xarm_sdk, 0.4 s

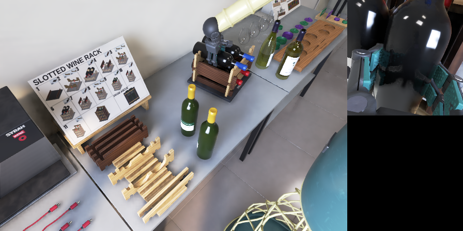R 796 -399 978, 5 -43 -90, -11 90 -43, 73. Base. Camera 276 491 1708, 43 -46 -77, -73 -68 0
arm.set_servo_cartesian([796.3, -399.5, 978.2, -154.4, 0.0, -173.1])
arm.set_gripper_position(550)
base.move(0.0, 0.0, 0.0)

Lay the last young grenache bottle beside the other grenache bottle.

arm.set_servo_cartesian([795.9, -399.1, 973.7, -154.3, 0.0, -173.0])
arm.set_gripper_position(658)
